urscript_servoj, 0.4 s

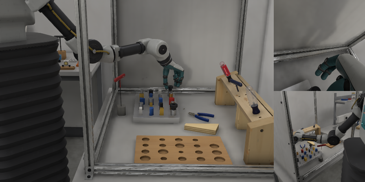R joints 30 10 63 10 -56 -3, 606 -322 856, 1 0 -100, 100 -4 1, 50, tips 15 14 124, 24 79 125, 6 79 125, -10 40 66, -21 39 60. Torso joints 439. Base. Camera -455 -1327 1315, 61 73 -32, 77 -64 -1
servoj([0.5289, 0.1769, 1.0998, 0.1784, -0.9806, -0.0458])
rq_move(122)
set_thumb([0.015, 0.014, 0.124])
set_index([0.024, 0.079, 0.125])
set_middle([0.006, 0.079, 0.125])
set_ring([-0.010, 0.040, 0.066])
set_little([-0.021, 0.039, 0.060])
set_torso([0.439])
set_base([0.000, 0.000, 0.0000])

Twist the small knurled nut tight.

servoj([0.5645, 0.1602, 1.0476, 0.1607, -0.9633, -0.0452])
rq_move(123)
set_thumb([0.015, 0.015, 0.124])
set_little([-0.021, 0.039, 0.059])
